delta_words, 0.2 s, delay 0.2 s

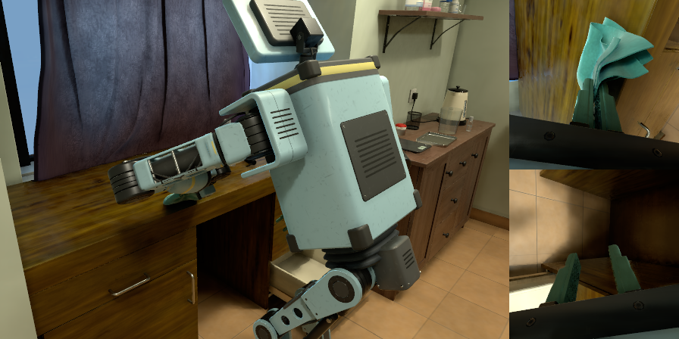R 143 794 1454, -70 70 15, -65 -71 28, 36. L -215 572 1263, -55 65 52, 47 76 -45, 4. Base. Camera 1399, 1 36 93, 100 -4 0

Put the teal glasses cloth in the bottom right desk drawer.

R right 0 L left 2 up 22 away 5 tipnear 8 tipright 8 open 1 B500500500
